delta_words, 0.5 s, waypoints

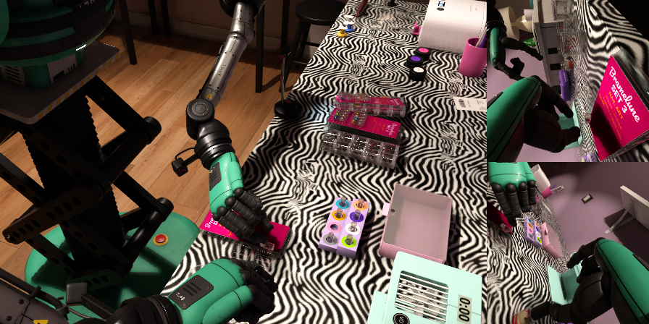R 10 499 292, 56 82 11, 54 -47 70, 40, tips 15 9 125, 15 84 126, 6 43 74, -10 40 66, -22 40 60. L 30 567 478, 76 57 -32, 30 13 94, 6, tips 15 -32 125, 15 -62 126, 6 -44 74, -10 -40 66, -22 -39 59. Camera 614, 0 66 75, 100 0 0

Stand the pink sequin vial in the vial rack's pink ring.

R close 1t500499500i500500500m500500500r500500500l500500499 L left 1 down 22 away 1 tipaway 2 cw 3 tipright 3 open 1t500500500i500500500m500500500r500500500l500500500
